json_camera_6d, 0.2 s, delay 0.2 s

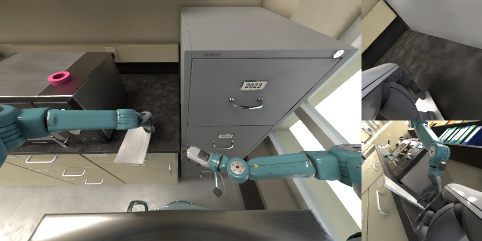R 13 160 535, -49 29 82, -70 -69 -17, 0, tips 21 44 81, 17 48 125, 6 43 75. L -165 38 637, 0 63 78, -9 78 -62, 14, tips 15 -26 124, 15 -68 125, 7 -43 74. Camera 1449, 0 -63 -78
{"right": {"position": [0.013, 0.160, 0.535], "rotation": [-0.521, 0.661, -0.540, -0.700, -0.693, -0.173], "gripper": 0.000, "thumb": [0.021, 0.044, 0.081], "index": [0.017, 0.048, 0.125], "middle": [0.006, 0.043, 0.075]}, "left": {"position": [-0.165, 0.038, 0.637], "rotation": [0.996, 0.071, -0.061, -0.093, 0.777, -0.622], "gripper": 0.014, "thumb": [0.015, -0.026, 0.124], "index": [0.015, -0.068, 0.125], "middle": [0.007, -0.043, 0.074]}}

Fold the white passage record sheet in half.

{"right": {"position": [0.013, 0.160, 0.535], "rotation": [-0.521, 0.661, -0.540, -0.700, -0.693, -0.173], "gripper": 0.000, "thumb": [0.021, 0.045, 0.081], "index": [0.017, 0.048, 0.125], "middle": [0.006, 0.044, 0.075]}, "left": {"position": [-0.164, 0.051, 0.651], "rotation": [0.996, 0.068, -0.056, -0.088, 0.776, -0.624], "gripper": 0.015, "thumb": [0.015, -0.025, 0.124], "index": [0.015, -0.069, 0.125], "middle": [0.006, -0.043, 0.075]}}
